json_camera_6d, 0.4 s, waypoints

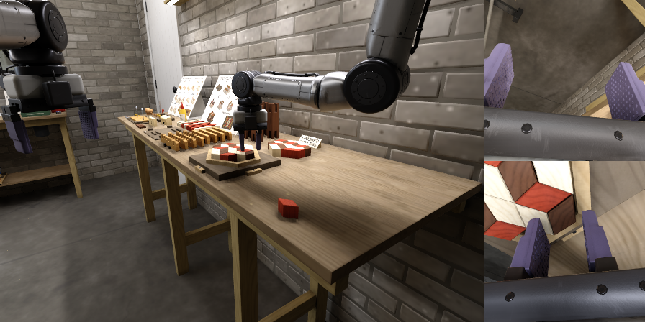R 24 -46 787, 3 95 31, 100 -4 4, 36. L -315 -40 460, 3 95 31, 57 -27 78, 94. Base. Camera 274, -3 -95 -31
{"right": {"position": [0.024, -0.046, 0.787], "rotation": [-0.047, -0.312, 0.949, 0.998, -0.042, 0.036], "gripper": 0.036}, "left": {"position": [-0.315, -0.040, 0.460], "rotation": [-0.822, -0.153, 0.548, 0.568, -0.274, 0.776], "gripper": 0.094}, "base": [0.000, 0.000, 0.000]}

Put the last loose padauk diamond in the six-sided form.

{"right": {"position": [0.059, -0.015, 0.641], "rotation": [-0.133, -0.309, 0.942, 0.991, -0.073, 0.116], "gripper": 0.036}, "left": {"position": [-0.315, -0.040, 0.459], "rotation": [-0.822, -0.153, 0.548, 0.568, -0.274, 0.776], "gripper": 0.094}, "base": [0.000, 0.000, 0.000]}
